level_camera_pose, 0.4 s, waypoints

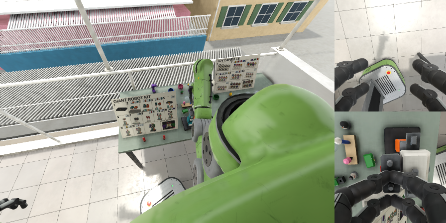R 178 610 519, 1 100 2, 20 2 -98, 0, tips 19 -4 146, 18 5 145, -18 5 146, -18 -4 146. L -592 617 -67, 1 100 0, -6 0 100, 57, tips 19 36 147, 18 -37 146, -18 -37 147, -18 36 147. Base. Camera 847, 0 82 58, 100 0 0
R544653380501600502520502402000t500500500i500500500m500500500r500500500 L352654233501600500494500600057t500500500i500500500m500500500r500500500 B500500500

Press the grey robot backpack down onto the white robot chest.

R545651379500600500520500402000t500526484i500463474m500463473r500537473 L352654234501600500494500600057
